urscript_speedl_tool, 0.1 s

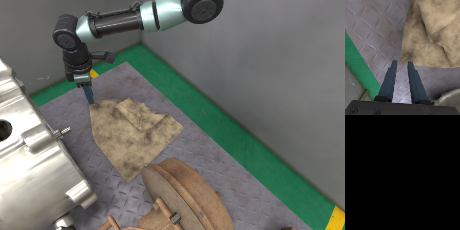R -189 562 403, 0 100 0, 31 0 -95, 22. Camera 600, 13 84 53, 99 -15 0

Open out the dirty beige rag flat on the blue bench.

speedl(in_tool([0.001, -0.003, 0.071, 0.00, 0.00, 0.00]), a=5)
rq_move(184)
